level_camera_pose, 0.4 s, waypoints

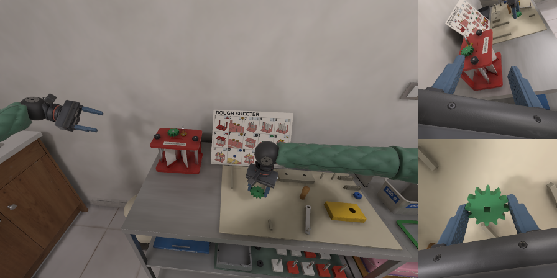R 207 620 483, 0 100 1, -88 0 48, 57. L -452 366 627, 95 31 8, -11 55 -83, 65. Base. Camera 1564, 0 59 81, 100 0 0
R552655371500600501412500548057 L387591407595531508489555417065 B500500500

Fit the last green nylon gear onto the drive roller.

R530630389500600500426500567048 L387592407595531508489555417065
